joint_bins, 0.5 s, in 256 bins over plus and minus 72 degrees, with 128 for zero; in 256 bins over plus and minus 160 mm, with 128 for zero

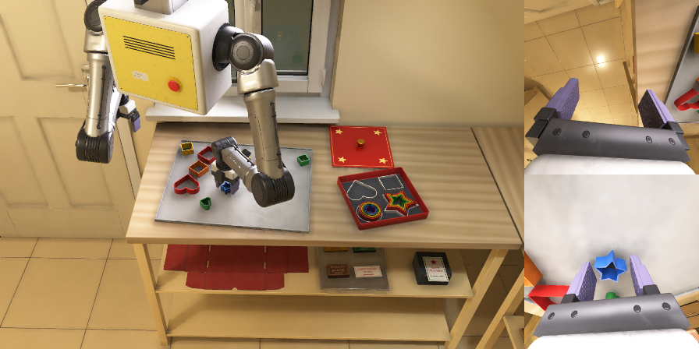R joints -30 25 -47 117 -7 -79 62, 70 -119 32, 0 0 -100, -17 -98 0, 55. L joints -42 -9 25 138 10 -97 -23, 111 324 148, 0 0 -100, 0 -100 0, 94. Torso joints 653. Base. Camera -1067 -747 1319, 66 29 -69, 40 -92 0

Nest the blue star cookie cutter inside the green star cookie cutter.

128 128 128 128 128 128 128 132 128 128 128 128 128 128 128 255 128 128 128 128
